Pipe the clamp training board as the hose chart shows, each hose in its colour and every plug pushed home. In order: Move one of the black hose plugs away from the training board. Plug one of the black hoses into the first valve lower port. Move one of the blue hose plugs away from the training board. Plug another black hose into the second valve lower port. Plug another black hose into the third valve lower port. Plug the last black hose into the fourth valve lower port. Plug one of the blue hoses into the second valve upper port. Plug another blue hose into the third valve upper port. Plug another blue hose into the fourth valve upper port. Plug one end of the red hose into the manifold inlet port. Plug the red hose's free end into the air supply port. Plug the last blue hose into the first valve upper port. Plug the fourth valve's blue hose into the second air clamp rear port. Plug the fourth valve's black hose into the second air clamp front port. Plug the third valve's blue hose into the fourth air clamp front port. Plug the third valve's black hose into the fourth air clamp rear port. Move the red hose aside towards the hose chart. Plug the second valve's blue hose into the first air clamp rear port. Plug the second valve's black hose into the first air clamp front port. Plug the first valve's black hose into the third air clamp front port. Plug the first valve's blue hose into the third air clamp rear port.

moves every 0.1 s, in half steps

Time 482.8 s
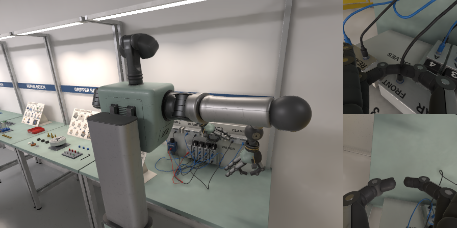C518 R588641441502600509401500516012t500484629i523602629m500514631r477603629e578540370 L571637527560579493430557543000t500508628i523416643m500496629r477422646e457582554

hold
hold
hold
hold
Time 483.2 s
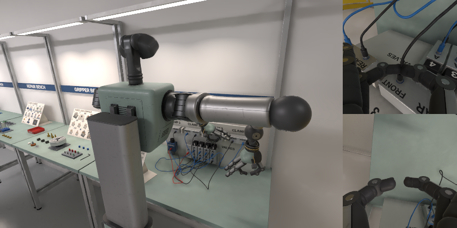C518 R588641441502600509401500516012t500484629i523602629m500514631r477603629e578540370 L571637527560579493430557543000t500508628i523416643m500496629r477422646e457582554

hold
hold
hold
hold
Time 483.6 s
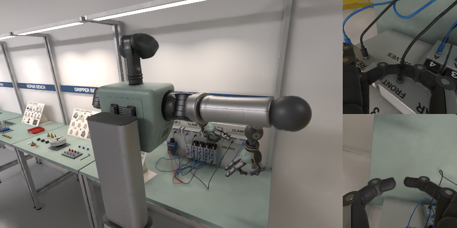C518 R588641441502600509401500516012t500484629i523602629m500514631r477603629e578540370 L571637527560579493430557543000t500508628i523416643m500496629r477422646e457582554

hold
hold
hold
hold
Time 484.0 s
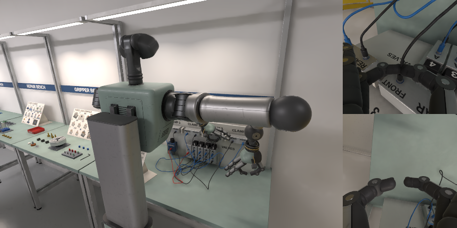C518 R588641441502600509401500516012t500484629i523602629m500514631r477603629e578540370 L571637527560579493430557543000t500508628i523416643m500496629r477422646e457582554

hold
hold
hold
hold
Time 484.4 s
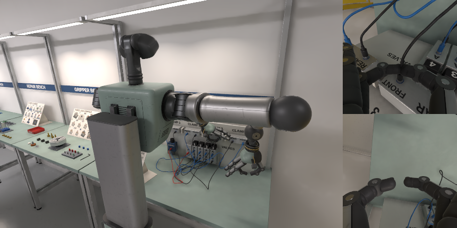C518 R588641441502600509401500516012t500484629i523602629m500514631r477603629e578540370 L571637527560579493430557543000t500508628i523416643m500496629r477422646e457582554

hold
hold
hold
hold
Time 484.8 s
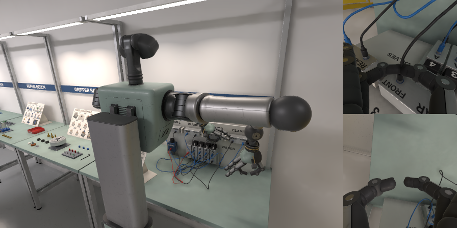C518 R588641441502600509401500516012t500484629i523602629m500514631r477603629e578540370 L571637527560579493430557543000t500508628i523416643m500496629r477422646e457582554

hold
hold
hold
hold
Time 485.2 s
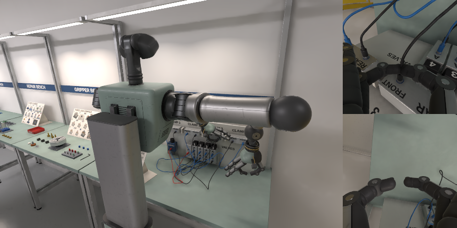C518 R588641441502600509401500516012t500484629i523602629m500514631r477603629e578540370 L571637527560579493430557543000t500508628i523416643m500496629r477422646e457582554

hold
hold
hold
hold
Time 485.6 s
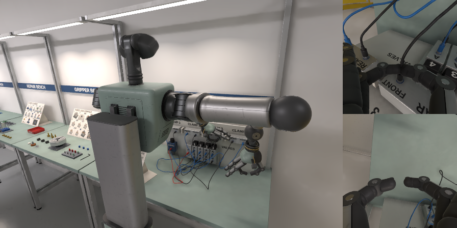C518 R588641441502600509401500516012t500484629i523602629m500514631r477603629e578540370 L571637527560579493430557543000t500508628i523416643m500496629r477422646e457582554

hold
hold
hold
hold
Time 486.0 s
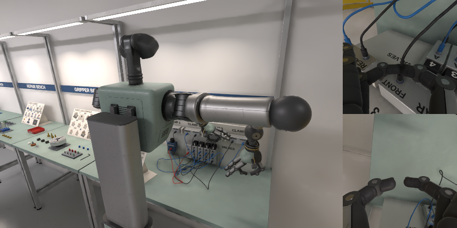C518 R588641441502600509401500516012t500484629i523602629m500514631r477603629e578540370 L571637527560579493430557543000t500508628i523416643m500496629r477422646e457582554

hold
hold
hold
hold
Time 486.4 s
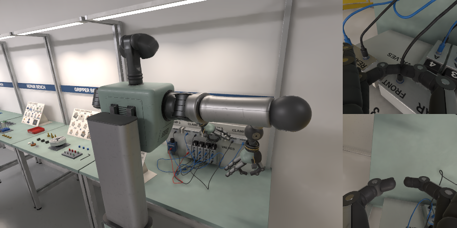C518 R588641441502600509401500516012t500484629i523602629m500514631r477603629e578540370 L571637527560579493430557543000t500508628i523416643m500496629r477422646e457582554

hold
hold
hold
hold
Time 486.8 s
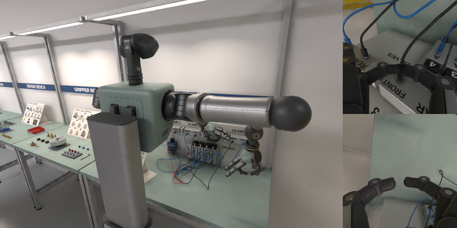C518 R588641441502600509401500516012t500484629i523602629m500514631r477603629e578540370 L571637527560579493430557543000t500508628i523416643m500496629r477422646e457582554

hold
hold
hold
hold
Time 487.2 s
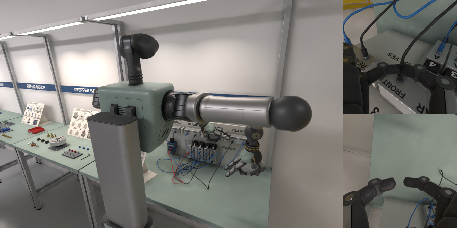C518 R588641441502600509401500516012t500484629i523602629m500514631r477603629e578540370 L571637527560579493430557543000t500508628i523416643m500496629r477422646e457582554

hold
hold
hold
hold
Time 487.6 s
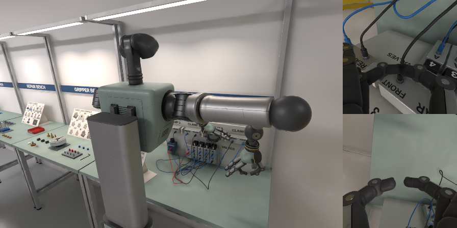C518 R588641441502600509401500516012t500484629i523602629m500514631r477603629e578540370 L571637527560579493430557543000t500508628i523416643m500496629r477422646e457582554

hold
hold
hold
hold
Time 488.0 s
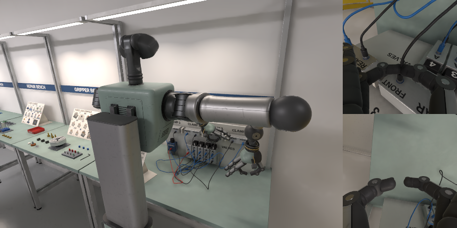C518 R588641441502600509401500516012t500484629i523602629m500514631r477603629e578540370 L571637527560579493430557543000t500508628i523416643m500496629r477422646e457582554

hold
hold
L503492519e500490504
L493494504i500493495r500500499e496496505
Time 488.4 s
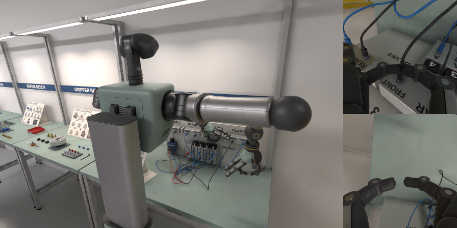C518 R588641441502600509401500516012t500484629i523602629m500514631r477603629e578540370 L571636527561579494430557542000t500508628i523416643m500496630r477422646e456582555

L493496499t500493495m500511492r500493496e499496503
Lt500501499i500486491m500500498r500483490
Lt500507501i500481486m500491501r500477485
Lt500507501m500490501r500483489
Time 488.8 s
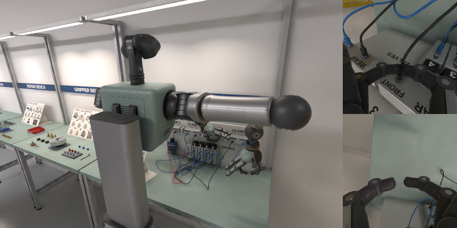C518 R588641442501600508401500516012t500484629i523602629m500514631r477603629e578540370 L571637527561579494429557542000t500510628i523407637m500494630r477408637e456582555

Lt500507501i500491492m500490501r500489492
Lt500505501m500496501
Lt500502500i500496497m500499500
L496498497t500499500i500498498m500501500
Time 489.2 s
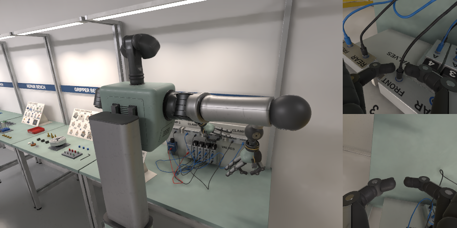C518 R588641442501600508401500516012t500484629i523602629m500514631r477603629e577540370 L571636528561579494429557542013t500516629i523401633m500485631r477397629e455581555

L489488497t500499500i500496496
L478480494500502500500i500498498
L465480490501506502500
L450488484504510503500
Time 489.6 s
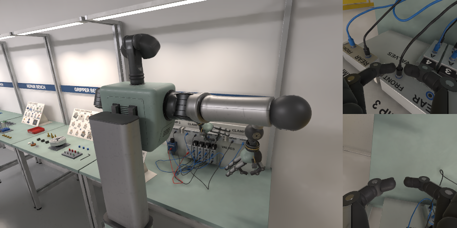C518 R588641442501600508401500516012t500484629i523602629m500514631r477603629e577540370 L567634526560580493430557543011t500515629i523397629m500486631r477397629e453581557

L436504476505516504500
L427522467506524506500
L426530465507528508500
L427534467508530507500
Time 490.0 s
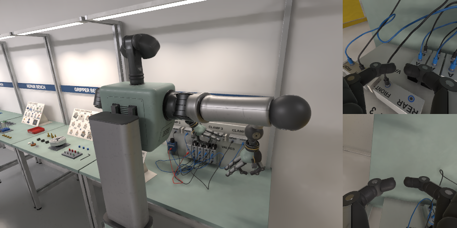C518 R588641442501600508401500516012t500484629i523602629m500514631r477603629e577540370 L554636521556582489435553555011t500515629i523397629m500486631r477397629e445582561

L427536472508530507500
L428536478508530507500
L427534483509530509500
L427534488509532509500
